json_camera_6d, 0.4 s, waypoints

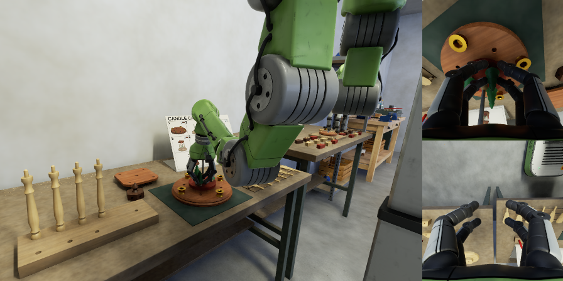R 610 -63 1032, -5 97 22, -74 11 -66, 46, tips 18 -31 147, 18 31 146, -18 31 146, -18 -31 146. L -40 142 794, -9 92 37, -97 1 -25, 14, tips 18 15 146, 18 -15 146, -18 -15 146, -18 15 147. Base. Camera 1160, 5 -97 -22
{"right": {"position": [0.610, -0.063, 1.032], "rotation": [0.672, 0.194, -0.715, -0.739, 0.114, -0.664], "gripper": 0.046, "thumb": [0.018, -0.031, 0.147], "index": [0.018, 0.031, 0.146], "middle": [-0.018, 0.031, 0.146], "ring": [-0.018, -0.031, 0.146]}, "left": {"position": [-0.040, 0.142, 0.794], "rotation": [0.233, 0.382, -0.894, -0.969, 0.008, -0.249], "gripper": 0.014, "thumb": [0.018, 0.015, 0.146], "index": [0.018, -0.015, 0.146], "middle": [-0.018, -0.015, 0.146], "ring": [-0.018, 0.015, 0.147]}, "base": [0.000, 0.000, 0.000]}

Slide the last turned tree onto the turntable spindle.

{"right": {"position": [0.610, -0.063, 1.032], "rotation": [0.672, 0.195, -0.715, -0.739, 0.115, -0.663], "gripper": 0.047, "thumb": [0.018, -0.032, 0.147], "index": [0.018, 0.031, 0.146], "middle": [-0.018, 0.031, 0.146], "ring": [-0.018, -0.031, 0.146]}, "left": {"position": [-0.041, 0.143, 0.793], "rotation": [0.233, 0.380, -0.895, -0.969, 0.009, -0.248], "gripper": 0.029, "thumb": [0.018, 0.023, 0.146], "index": [0.018, -0.023, 0.146], "middle": [-0.018, -0.021, 0.145], "ring": [-0.018, 0.020, 0.145]}, "base": [0.000, 0.001, 0.000]}
